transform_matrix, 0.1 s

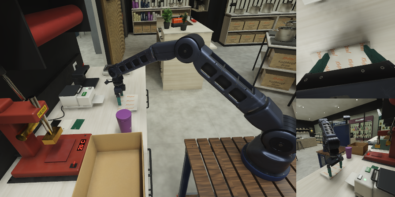R 628 684 927, 0 0 -100, 100 -1 0, 108. Camera -317 486 1586, 82 0 -57, -2 -100 -3
matrix: 0.006 1.000 0.000 0.628 1.000 -0.006 -0.001 0.684 -0.001 0.000 -1.000 0.927; gripper: 0.108

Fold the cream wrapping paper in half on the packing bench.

matrix: 0.008 1.000 0.000 0.628 1.000 -0.008 -0.003 0.689 -0.003 0.000 -1.000 0.916
